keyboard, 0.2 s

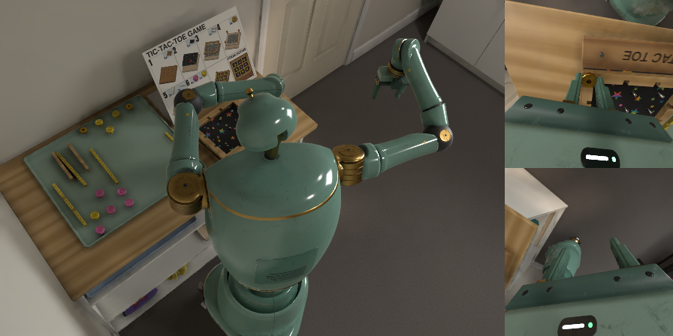R 538 1183 1056, 0 100 0, 100 0 6, 75. L 126 1325 1019, 0 100 2, -81 1 -58, 25. Base. Camera 1386, 5 85 53, 100 -5 0

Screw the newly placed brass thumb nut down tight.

L> f1 e7 x4
